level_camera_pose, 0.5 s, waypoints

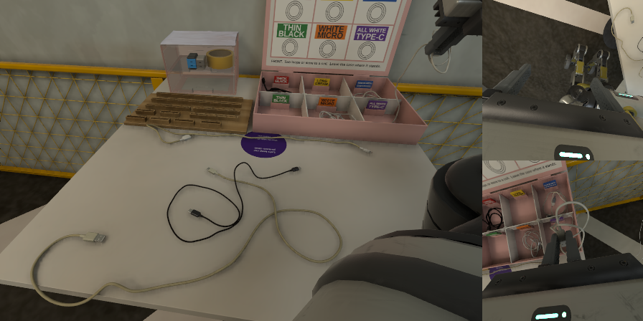R 409 146 516, 8 84 54, 99 0 -14, 13. L -377 -48 -146, 0 100 0, 77 0 64, 110. Base. Head -40 42. Camera 364, 0 67 74, 100 0 0
R602536379508584554599500486013 L406488213500600500577500564110 B500500500 E500500

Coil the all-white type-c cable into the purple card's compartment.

R596554386506590542599500487007
